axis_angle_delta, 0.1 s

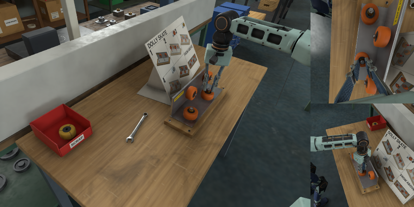R 337 -561 95, 0 0 -100, 100 5 0, 22. Camera 408 220 615, 16 -74 -65, -97 -25 5

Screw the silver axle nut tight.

rotation: -0.02 0.00 -1.00 0.5; gripper: 0.8
